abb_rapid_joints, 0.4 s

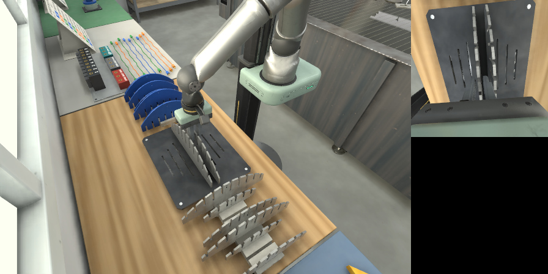R joints 46 39 -39 102 31 50 -99, 180 -502 108, 0 0 -100, 1 -100 0, 16. Torso joints 563. Base. Camera 662 -721 674, -59 32 -74, 49 87 -2
MoveAbsJ [46.0,39.3,-38.6,101.9,31.4,49.8,-99.5], vmax, fine, tool0;
g_MoveTo 15.7;
Set_torso [562.7];
Set_base [0.0,0.0,0.0];

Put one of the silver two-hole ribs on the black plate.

MoveAbsJ [45.8,38.8,-38.9,101.9,30.9,50.3,-99.2], vmax, fine, tool0;
